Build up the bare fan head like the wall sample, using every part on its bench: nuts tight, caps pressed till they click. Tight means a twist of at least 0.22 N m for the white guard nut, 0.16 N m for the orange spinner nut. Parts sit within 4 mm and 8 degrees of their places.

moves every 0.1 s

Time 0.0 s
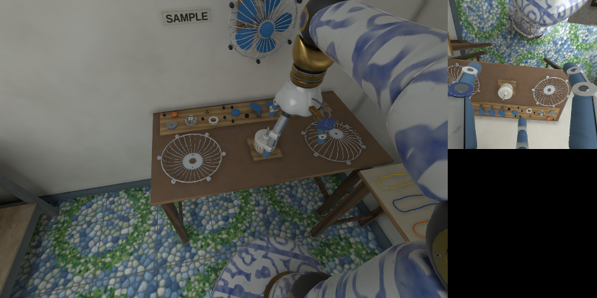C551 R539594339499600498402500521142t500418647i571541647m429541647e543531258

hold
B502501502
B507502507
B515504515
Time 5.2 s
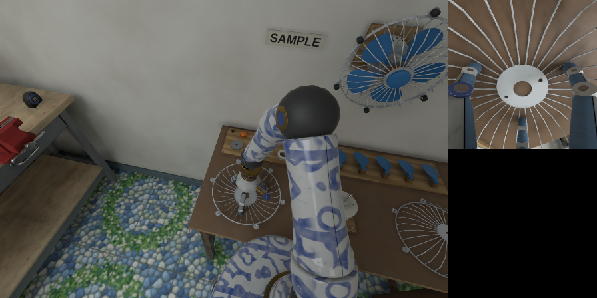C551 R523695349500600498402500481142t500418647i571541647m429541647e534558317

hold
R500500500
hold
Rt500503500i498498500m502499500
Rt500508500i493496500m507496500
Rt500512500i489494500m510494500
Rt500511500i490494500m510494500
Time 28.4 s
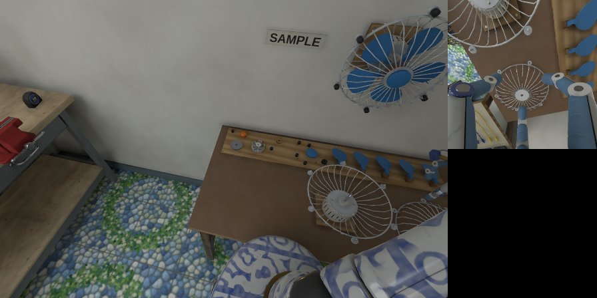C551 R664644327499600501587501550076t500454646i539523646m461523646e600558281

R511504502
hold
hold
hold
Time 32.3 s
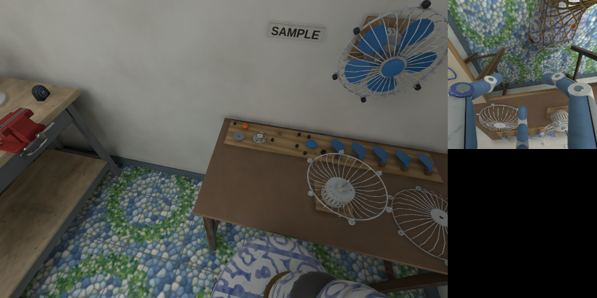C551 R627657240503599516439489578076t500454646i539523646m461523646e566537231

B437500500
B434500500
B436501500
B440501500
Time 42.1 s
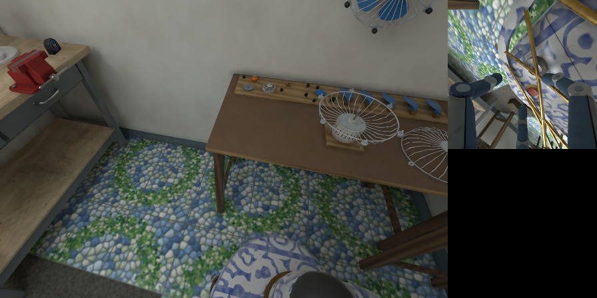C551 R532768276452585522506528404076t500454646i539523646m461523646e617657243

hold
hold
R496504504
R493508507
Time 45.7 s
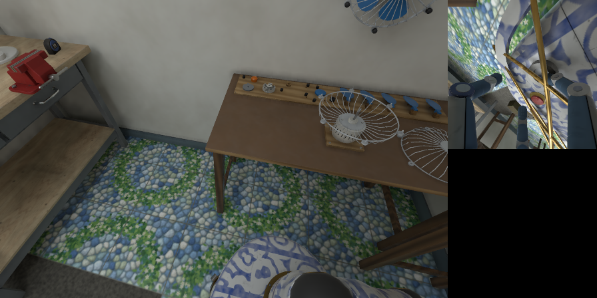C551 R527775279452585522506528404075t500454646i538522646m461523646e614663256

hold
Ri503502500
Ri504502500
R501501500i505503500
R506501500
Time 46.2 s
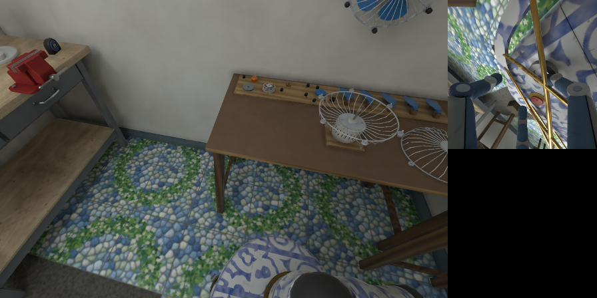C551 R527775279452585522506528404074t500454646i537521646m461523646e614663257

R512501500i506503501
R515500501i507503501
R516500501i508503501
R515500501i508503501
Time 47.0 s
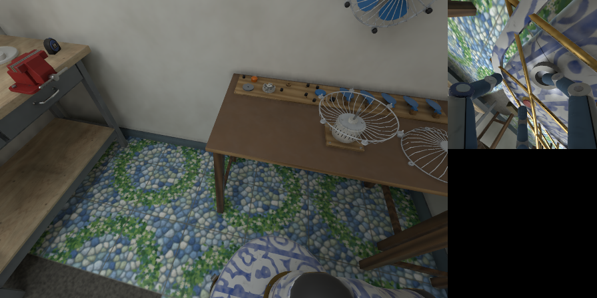C551 R539775280452585521506528404076t500454646i540523647m461523646e618657254

R516502502
R515502501
R513501501i507502501
R508501501
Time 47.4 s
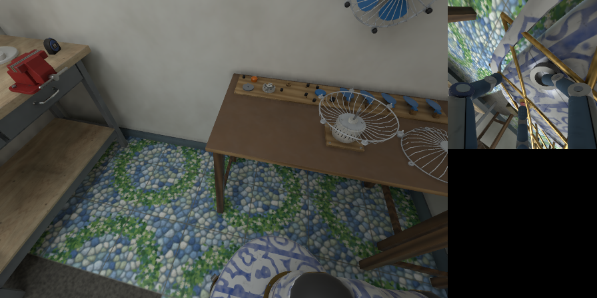C551 R544775280452585521506528404075t500454646i538523646m461523646e619655253

Ri508502501
R502501500
hold
Ri509502500
hold
R498501503
R494501507
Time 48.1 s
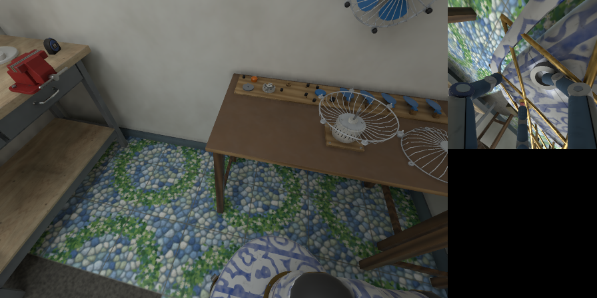C551 R544775281452585521506528404076t500454646i540523647m461523646e619654254

R492501510
R493501510
R496495507i503501500
R499487503i501500500
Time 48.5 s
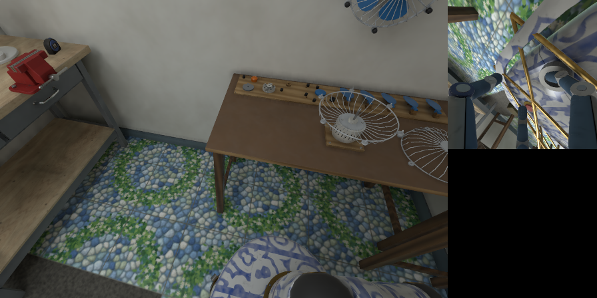C551 R541774284452585521506528404081t500454646i546525647m461523646e619655258

R501485500502495497500i496498500
R502488499505487493500i494498500
R503493499508479489500i494498500
R504498498510473485500e495492550
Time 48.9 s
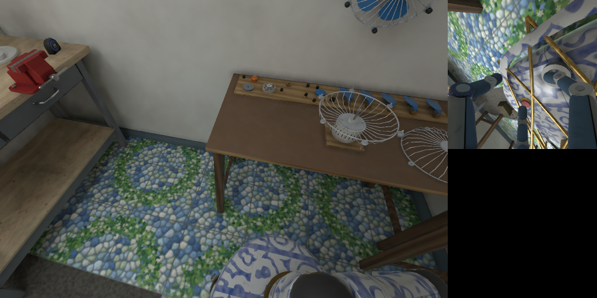C551 R542769284457588519526533409077t500454646i542524647m461523646e620650266

R504500496509470484500
R504501496508469484500
R505501497507468485500
R504501497506468485500
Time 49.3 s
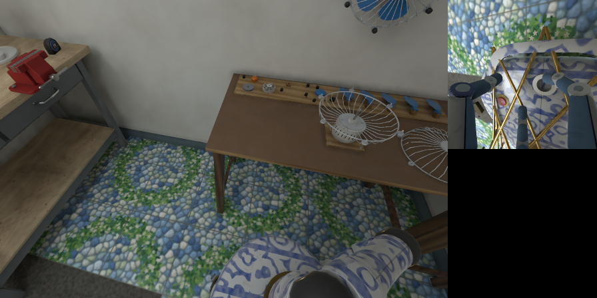C551 R544770283470594514570532436076t500454646i540523647m460523646e613648291

R505501497505468485500
R505501497503468486500
R506501497501467487500
R505501496500467487500e442499549
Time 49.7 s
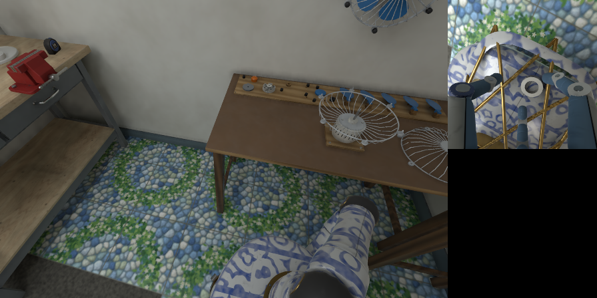C551 R547770281484598509596518479076t500454646i540523647m460523646e596647314

R504501496500466487500
R503501496498467488500
R503504496497475491500
R502509497498484494500
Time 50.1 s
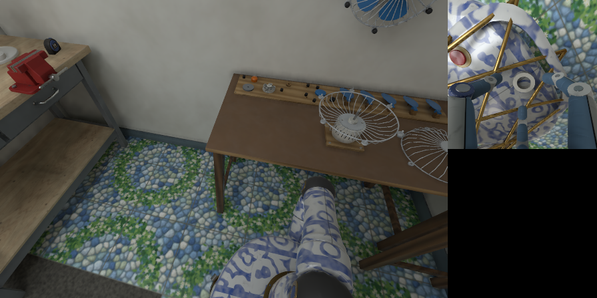C551 R549771280497600503597502524076t500454646i540523647m461523646e572648328

R501508498499493497500
R501503500
R500500500500500500500
hold
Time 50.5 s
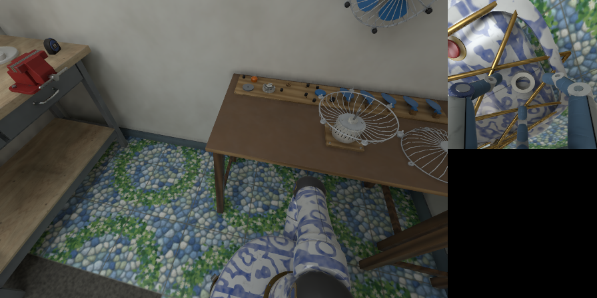C551 R549773279500600502595500530076t500454646i540523647m461523646e568649329

hold
hold
R502502499500510500500t500504500i496498500m503498500
R503504498500519500500t500505500m504497500
R503504499500523500500i495498500
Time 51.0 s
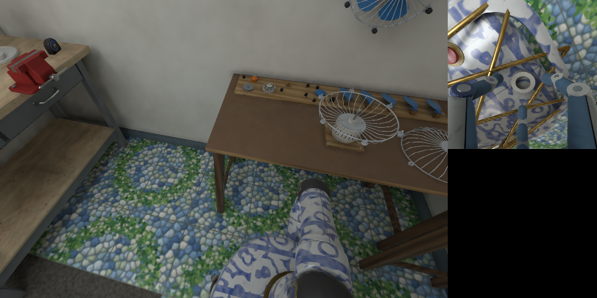C551 R550774279500600502599500517071t500457646i538522647m462522647e573650327

R503504500500522500500t500505500i495497500m504497500
R502508501500514500500t500501500i499499500m501500500
R501512501t500509498i489494497m511494497
R500513501t500502500i498499500m502499500
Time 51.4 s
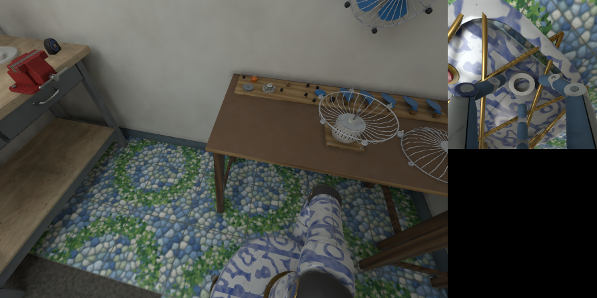C551 R551778279501600502600499496062t500461646i533519647m466520646e579653323

R500512500t500508499i490494498m510494498
R500509500t500498501i503501501m497501501
R500505500
Ri505503501m495503501
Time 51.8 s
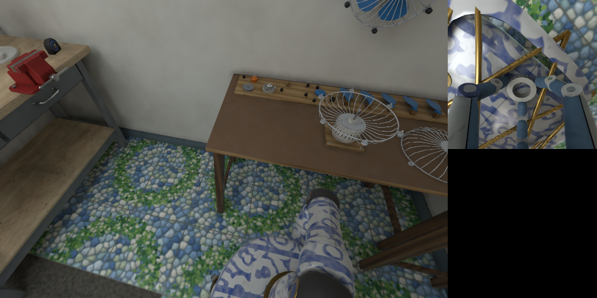C551 R551782279501600502600499496054t500464646i530517646m470517646e579655322

hold
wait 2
Rt500504500i496498500m504498500
hold
Rt500505500i496498500
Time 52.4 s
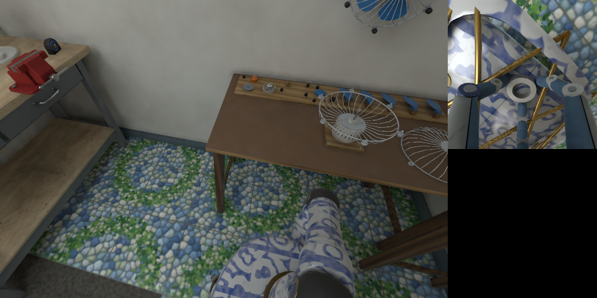C551 R551782279501600502600500496054t500465646i530517647m470518646e579655322

Rt500504500i496498500m504498500
Rt500504500i496498500
Rt500499500i496498500m500499500
Rt500501500i499499500m500499500
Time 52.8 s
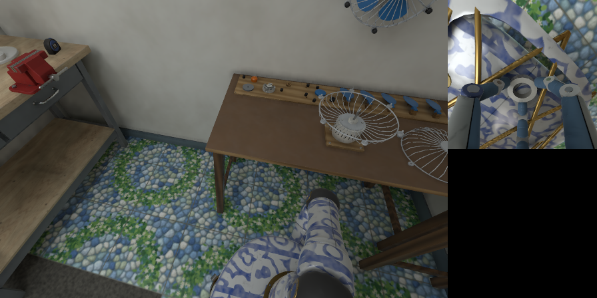C551 R551782279501600502600500496048t500468647i527516647m472517646e579655322

Rt500507498i492495497m508495497
Rt500514496i485491494m517491494
Rt500518494i480488491m522488491
hold
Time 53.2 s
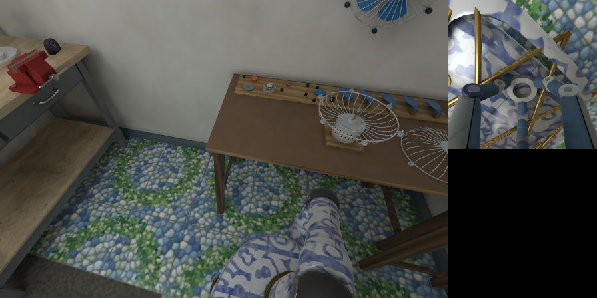C551 R551782279501600502600500496045t500470646i526515646m473516646e579655321

R500495500t500516494m519488492
R499488500i480489491
R499483500e500488507
R500482499e501487507
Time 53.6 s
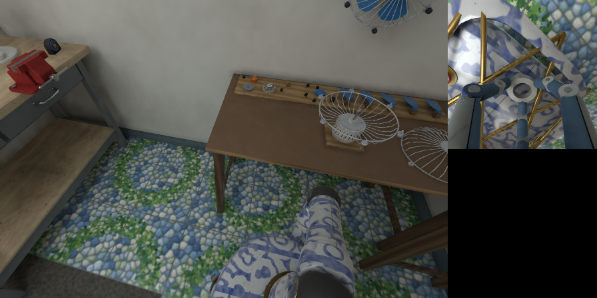C551 R551779279501600502600500496044t500470646i526515646m473516646e579652323

R500482499e502487506
R500482499
R500483500
R499485500
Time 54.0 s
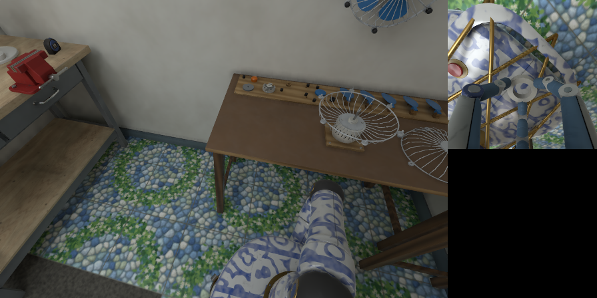C551 R551770279501600502600500496044t500470646i525515646m473516646e580647325

R499490500
R500496500
hold
hold
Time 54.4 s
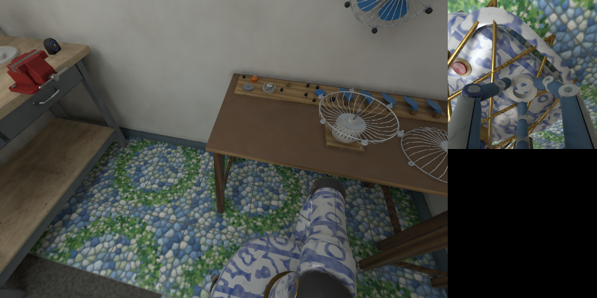C551 R550767279501600502600499496044t500470646i525515646m473516646e580645326

R502495513500497500500
R504491528500494500500
R507490539499491500500
R509490545499490500500
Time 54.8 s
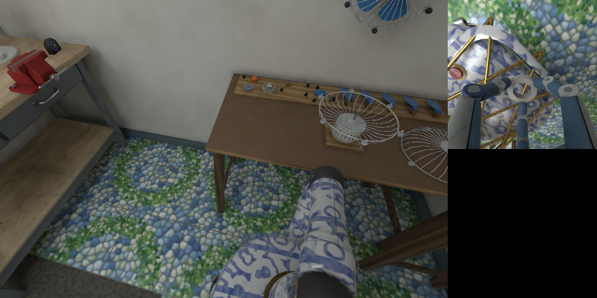C551 R553764291500600501600499506044t500470646i525515646m473516646e577636330

R509489548500490500500
R510488549500489500500
R510486548500487500500
R508482544500484500500
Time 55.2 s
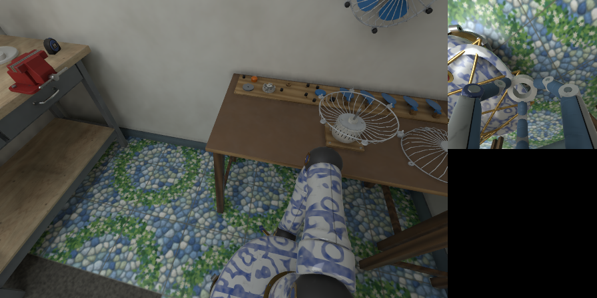C551 R557758312500600502597500524044t500470646i525515646m473516646e570620336

R509475540500477500500
R511468535500471500500
R511463525500466500500
R510460514500463500500
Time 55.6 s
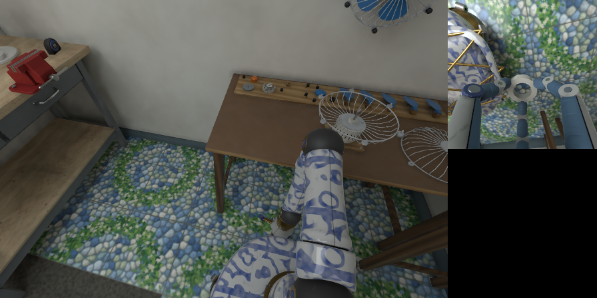C551 R561744324499600502577500564044t500470646i525515646m473516646e563602336

R508458507500461500500
R506458505500461500500
R507458505499462500500
R509458504499462500500
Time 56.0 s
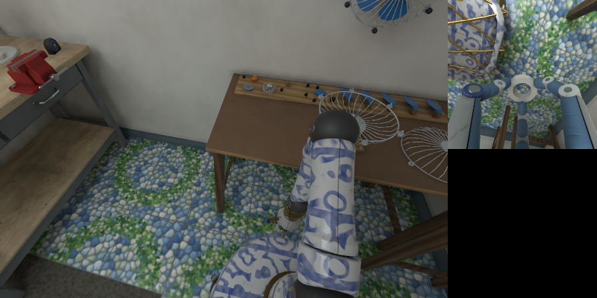C551 R564726327498600501529500596044t500470646i525515646m473516646e561583332

R509459503499461500500
R507459502500461500500
R507459502500462500500
R509458502500461500500
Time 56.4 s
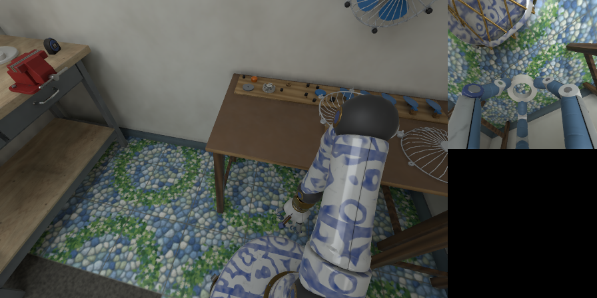C551 R567708327499600500472499596044t500470646i525515646m473515646e563565320

R510459501499461500500
R509460501499461500500e540472451
R510460500499462501500e540477448
R511459500500461501500e532481448
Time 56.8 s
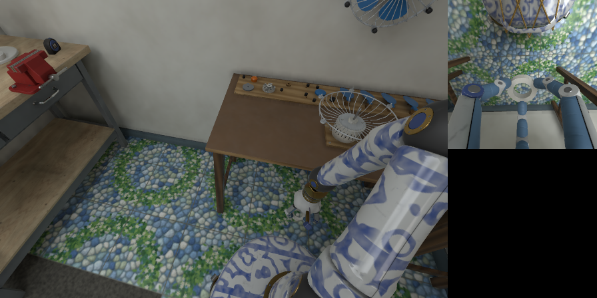C551 R572690327499600499424500565044t500470646i525515646m473515646e577552300

R510459500500461501500e523483450
R510459499500461501500i481488491m520490492
R510458499500462501500
R509456499500461501500
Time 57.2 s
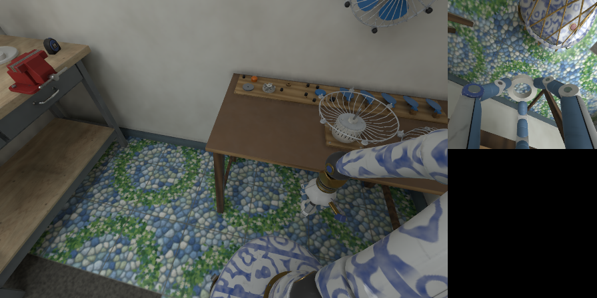C551 R576674327500600499402501520044t500470646i526515646m473516646e582544280

R509456500499461501500
R509456500499462501500
R509460500500464501500e502496468
R509465499500468501500
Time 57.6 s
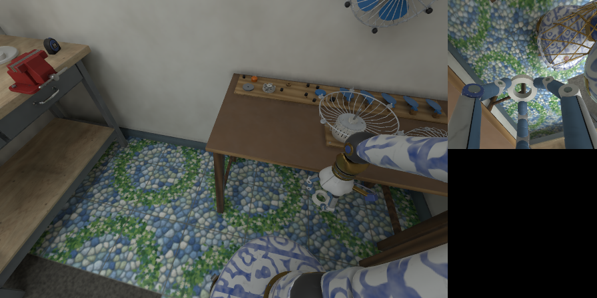C551 R581654326502600498409501459044t500470646i526515646m473516646e581540264

R508475500500476501500
R504484500500484501500
R502491501500492501500
hold
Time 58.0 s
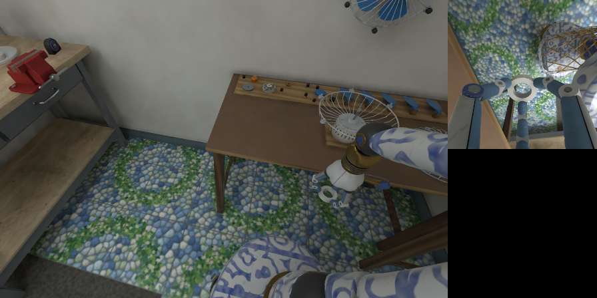C551 R583647326501600499419500441044t500470646i526515646m473516646e582540258

hold
hold
hold
R500497500e500497500
R500490500e500491500
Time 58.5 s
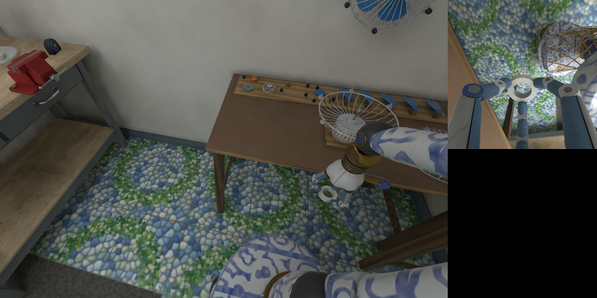C551 R583647326501600499419500441044t500470646i526515646m473516646e583541258

R500484500e501484500
R500478500e500480499
R500474500e498478497
R500475500e498478498
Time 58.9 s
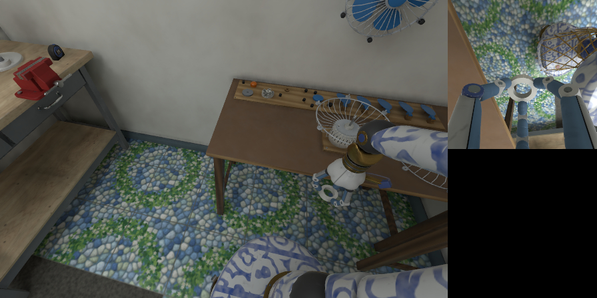C551 R583646326501600499419500441044t500470646i526515646m473516646e582541257

R500477500e499479499
R500480500e500480501
R500480500e501480501
R500480500e501479501
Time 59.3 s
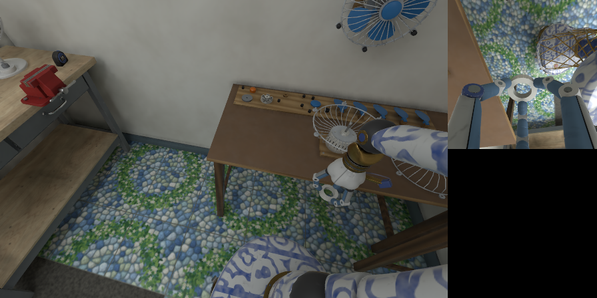C551 R583646326501600499419500441044t500470646i526515646m473516646e582541257

R500478500e500478500
R500479500e500479500
R500479500e500479500
R500479500e500479500
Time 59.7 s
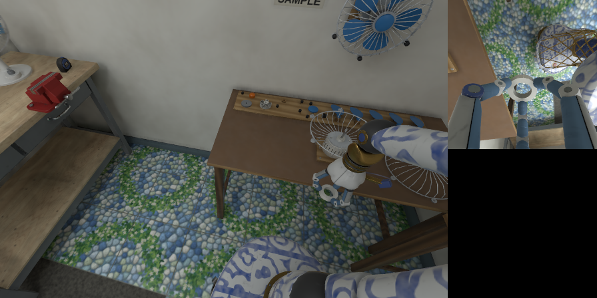C551 R583646326501600499419500441044t500470646i526515646m473516646e582541257

R500479500e500479500
R500480500i480490491e500479500
R500483500e502480502
R500489500e503485503
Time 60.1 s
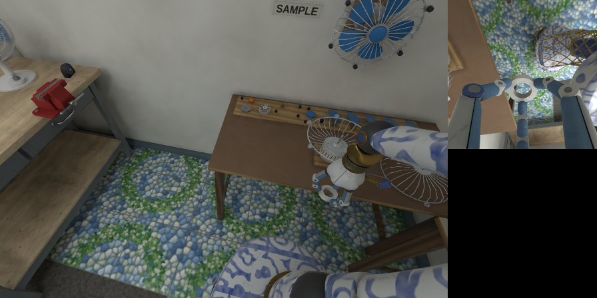C551 R583647326501600498419500442044t500470646i525515646m473516646e582541258

R500496500e502493502
hold
hold
hold
hold
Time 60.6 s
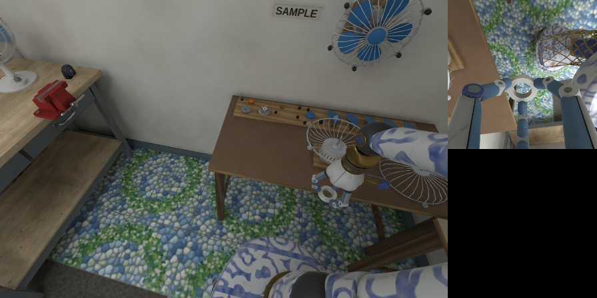C551 R583648326501600499419500441044t500470646i525515646m473516646e583541258

B502500500
B507500500
B514500500
B521500500
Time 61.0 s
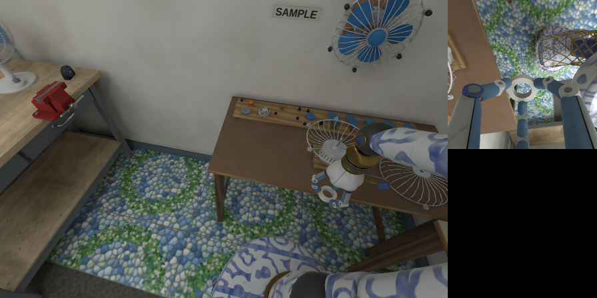C551 R583648326501600499419500441044t500470646i525515646m473516646e583541258

B527500500
B533500500
B538500500
B542500500
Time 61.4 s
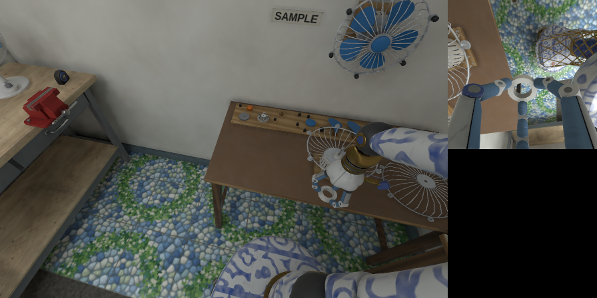C551 R583648326501600499419500441044t500470646i525515646m473516646e583541258

B544499500
B546499501
B547500501
B547500500
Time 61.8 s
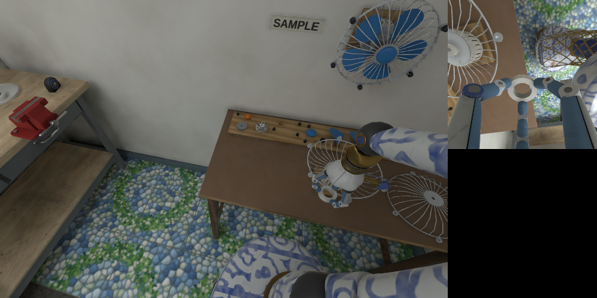C551 R583648326501600499419500441044t500470646i525515646m473516646e583541258

B546500500
B543500500
B539500500
B535500500
